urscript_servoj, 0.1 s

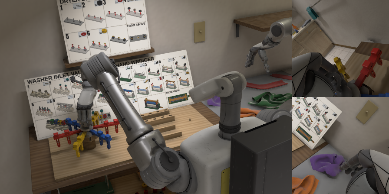R joints 154 118 -122 98 -82 85 -172, 460 -514 250, 0 0 -100, 100 0 0, 104, tips 9 -10 133, 25 112 135, 7 113 135, -11 113 131. L joints 129 39 -140 75 145 -103 170, 630 298 141, 0 1 -100, 82 -57 0, 21, tips 15 -31 134, 26 -69 136, 7 -68 135, -11 -63 131. Torso joints 539. Base. Camera -627 596 826, 82 -39 -42, -46 -89 -8
servoj([2.6959, 2.0568, -2.1345, 1.7021, -1.4285, 1.4776, -3.0080]) # right
rq_move(0) # right
set_thumb([0.009, -0.010, 0.133]) # right
set_index([0.025, 0.112, 0.135]) # right
set_middle([0.007, 0.113, 0.135]) # right
set_ring([-0.011, 0.113, 0.131]) # right
servoj([2.2522, 0.6746, -2.4411, 1.3008, 2.5300, -1.7905, 2.9755]) # left
rq_move(204) # left
set_thumb([0.015, -0.031, 0.134]) # left
set_index([0.026, -0.069, 0.136]) # left
set_middle([0.007, -0.068, 0.135]) # left
set_ring([-0.011, -0.063, 0.131]) # left
set_torso([0.539])
set_base([0.000, 0.000, 0.0000])

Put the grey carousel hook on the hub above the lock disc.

servoj([2.6955, 2.0566, -2.1350, 1.7038, -1.4290, 1.4767, -3.0065]) # right
servoj([2.3044, 0.7600, -2.3684, 1.5480, 2.2538, -1.6629, 2.7526]) # left
rq_move(240) # left
set_thumb([0.016, -0.060, 0.123]) # left
set_index([0.022, -0.047, 0.128]) # left
set_middle([0.007, -0.063, 0.133]) # left
set_base([0.000, 0.000, 0.0002])
